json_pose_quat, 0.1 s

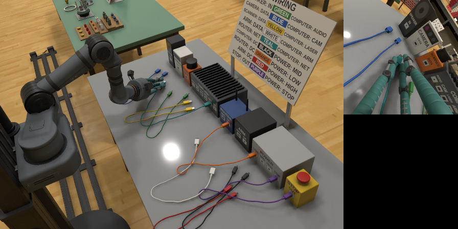R 619 317 22, 78 46 -42, 36 21 91, 21. Base. Camera 241 -908 963, 23 70 -67, 90 -42 -12
{"arm": {"position": [0.619, 0.317, 0.022], "rotation": [0.268, 0.420, 0.731, 0.467], "gripper": 0.021}, "base": [0.000, 0.000, 0.000]}

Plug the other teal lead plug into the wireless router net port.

{"arm": {"position": [0.619, 0.314, 0.032], "gripper": 0.009}}
